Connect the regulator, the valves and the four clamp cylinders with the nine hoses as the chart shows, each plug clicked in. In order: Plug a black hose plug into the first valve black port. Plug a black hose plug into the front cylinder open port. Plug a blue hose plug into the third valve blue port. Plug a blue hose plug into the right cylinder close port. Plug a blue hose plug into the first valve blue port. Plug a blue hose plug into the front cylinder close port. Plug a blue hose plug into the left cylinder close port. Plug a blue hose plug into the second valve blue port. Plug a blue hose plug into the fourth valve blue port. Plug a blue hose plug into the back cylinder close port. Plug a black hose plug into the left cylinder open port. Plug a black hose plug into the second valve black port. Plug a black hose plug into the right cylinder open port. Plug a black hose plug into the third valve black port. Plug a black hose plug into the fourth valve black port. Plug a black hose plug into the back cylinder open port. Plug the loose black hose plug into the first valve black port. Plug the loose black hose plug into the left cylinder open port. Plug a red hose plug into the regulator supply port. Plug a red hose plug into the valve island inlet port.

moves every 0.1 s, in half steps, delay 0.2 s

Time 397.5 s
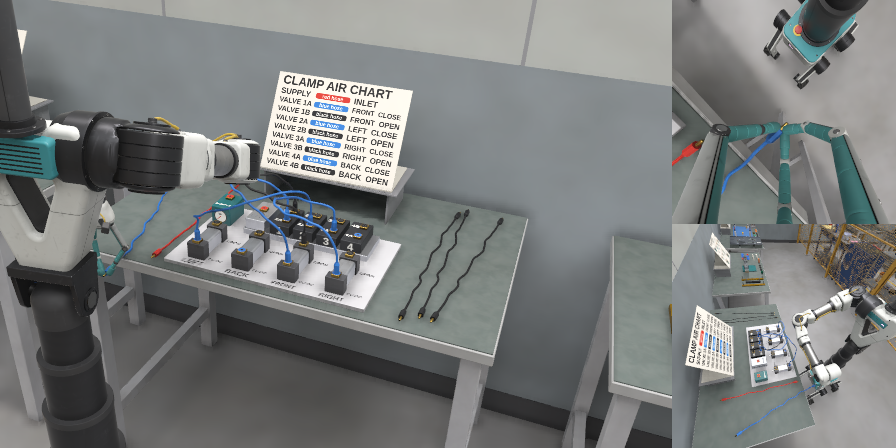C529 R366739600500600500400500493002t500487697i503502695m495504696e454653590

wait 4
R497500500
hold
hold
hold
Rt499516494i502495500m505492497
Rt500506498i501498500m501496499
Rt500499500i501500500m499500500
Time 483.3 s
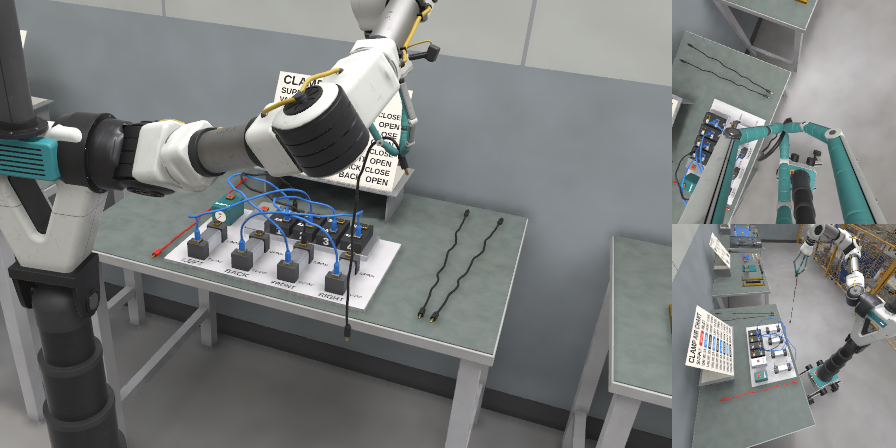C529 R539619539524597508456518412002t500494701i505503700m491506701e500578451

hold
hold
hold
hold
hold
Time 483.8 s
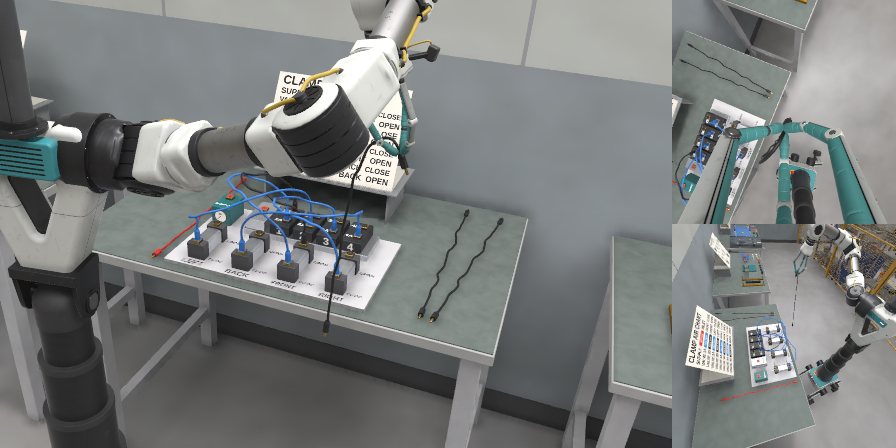C529 R539619539524597508456518412002t500494701i505502700m491506701e500578451

hold
hold
hold
hold
hold
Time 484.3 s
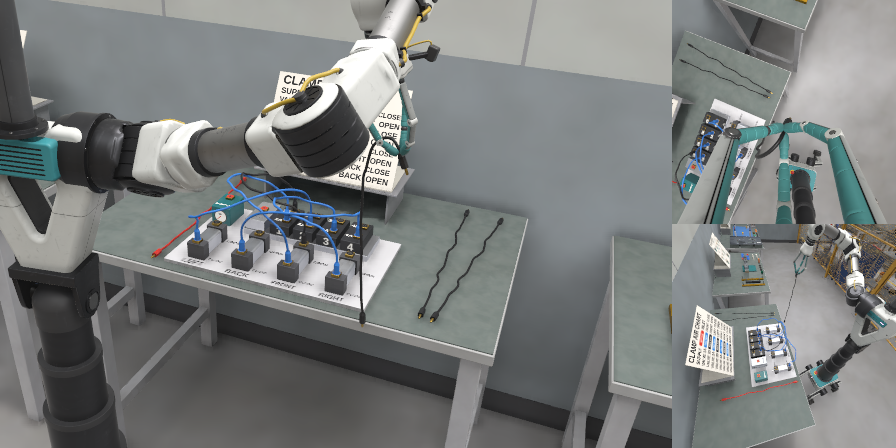C529 R539619539524597508456518412002t500494701i505503700m491506701e500578451

hold
hold
hold
hold
hold
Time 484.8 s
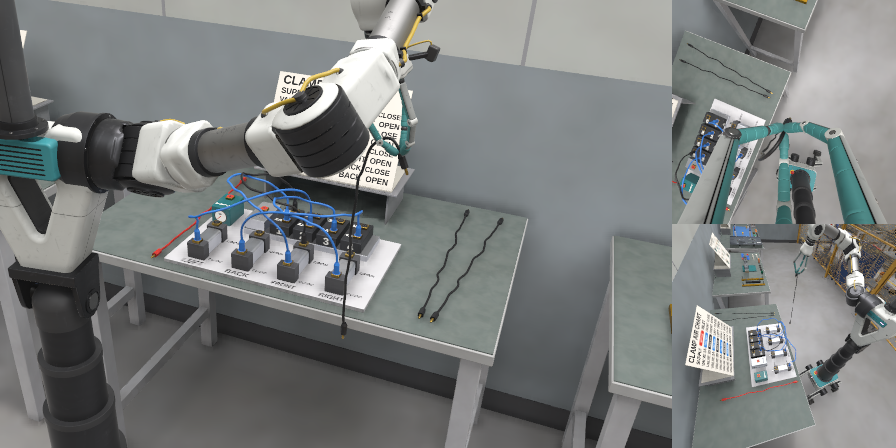C529 R539619539524597508456518412002t500494701i505503700m491505701e500578451

hold
hold
hold
hold
hold
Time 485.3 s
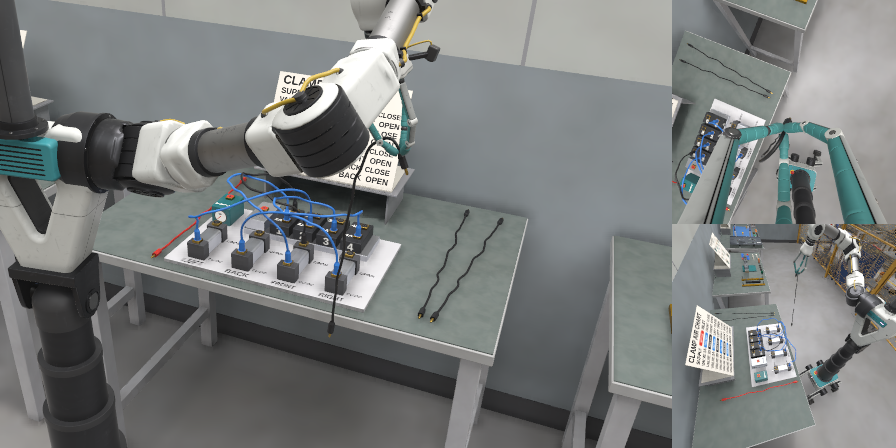C529 R539619539524597508456518412002t500494701i505503700m491505701e500578451

hold
hold
hold
hold
hold
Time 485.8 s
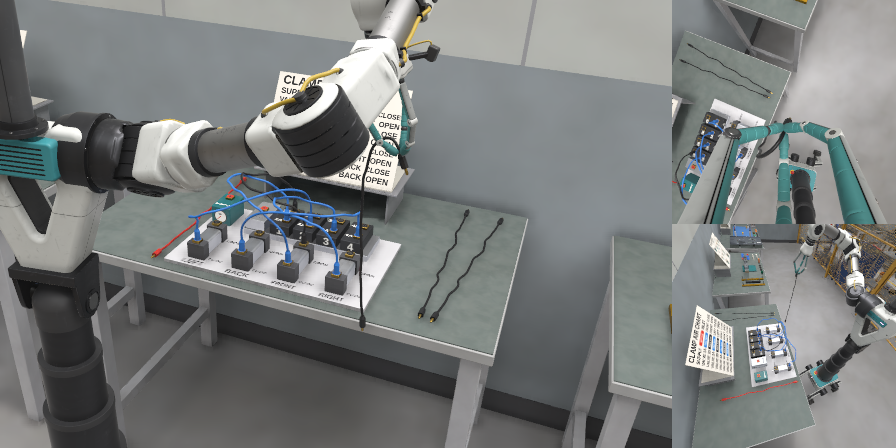C529 R539619539524597508456518412002t500494701i505503700m491505701e500578451

hold
hold
hold
hold
hold
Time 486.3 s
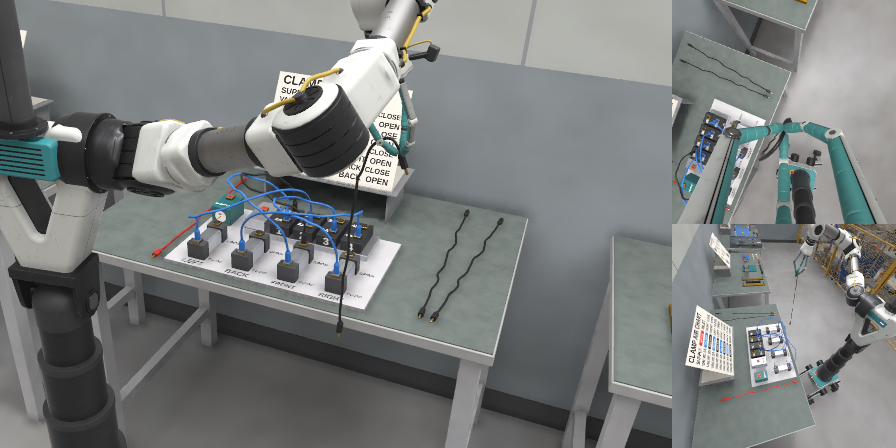C529 R539619539524597508456518412002t500494701i505503700m490505701e500578451

hold
hold
hold
hold
hold
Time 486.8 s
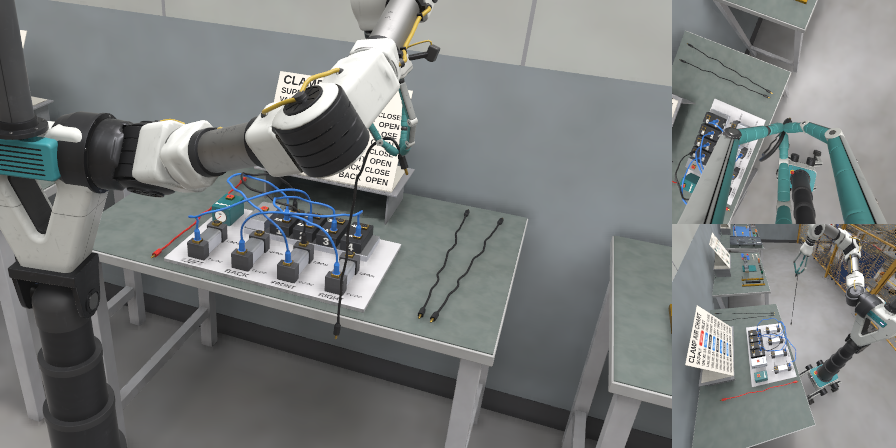C529 R539619539524597508456518412002t500494701i505503700m490505701e500578451

hold
hold
hold
hold
hold
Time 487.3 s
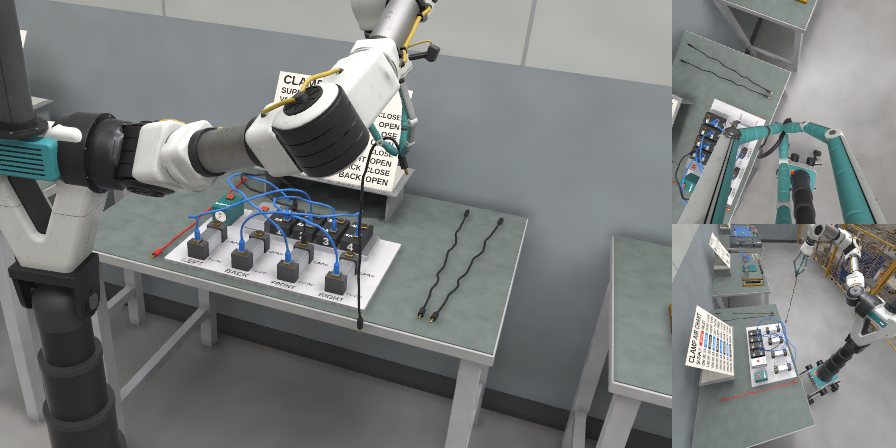C529 R539619539524597508456518412002t500494701i505503700m490505701e500578451

hold
hold
hold
hold
hold
